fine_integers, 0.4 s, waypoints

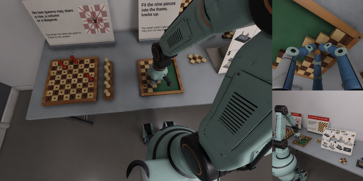R 310 77 37, 1 0 -100, 2 100 0, 10, tips 0 -12 146, 10 6 146, -13 8 146. Base. Head -5 69. Camera 30 205 627, 36 -3 -93, -9 -100 0
30983,7727,3748,348,31269,-36,989,0,-1194,14608,992,573,14641,-1335,775,14610,0,0,0,-888,11998

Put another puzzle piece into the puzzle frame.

30984,7727,3448,204,31264,-33,0,-100,-598,14311,165,175,14222,-256,248,14103,-16,-2,-1,-890,11991
